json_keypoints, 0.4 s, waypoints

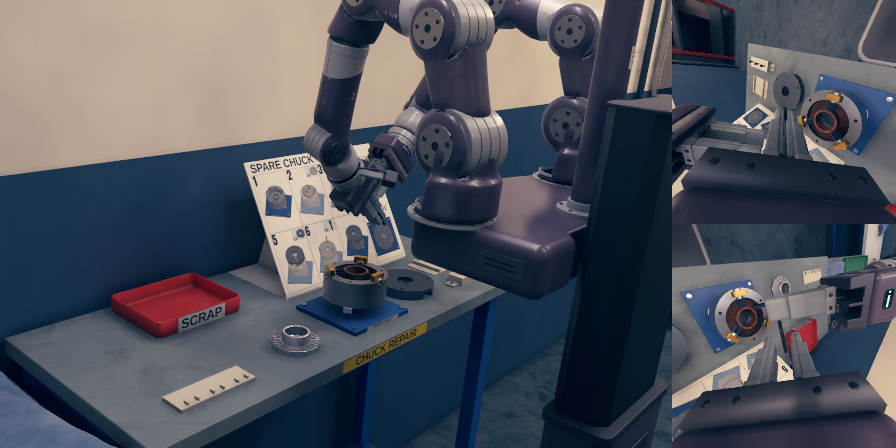R 394 -16 240, -1 70 -71, -2 71 70, 23. L 351 5 214, 2 -71 -71, -2 71 -71, 4. Base. Camera -486 1050 616, 64 -71 -30, -73 -68 7
{"right": {"points": [395.9, -100.7, 325.6, 394.5, -31.6, 225.2, 393.8, -1.3, 255.1]}, "left": {"points": [348.6, 89.4, 298.4, 350.7, 13.2, 205.0, 351.1, -3.9, 222.1]}, "base": [0.0, 0.0, 0.000]}

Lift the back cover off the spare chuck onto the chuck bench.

{"right": {"points": [394.8, -95.7, 320.1, 393.5, -26.4, 219.9, 392.8, 3.8, 249.8]}, "left": {"points": [348.5, 90.3, 298.9, 350.8, 12.7, 206.9, 351.2, -1.5, 221.0]}}
